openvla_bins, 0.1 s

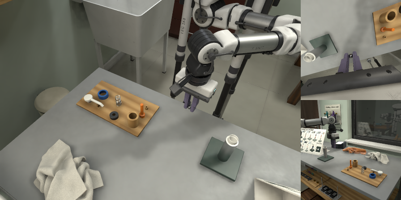R 127 19 668, -1 66 75, -81 -45 38, 13. Base. Camera 678, 1 -66 -75

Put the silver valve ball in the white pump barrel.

140 134 119 128 128 128 24 128 128 128
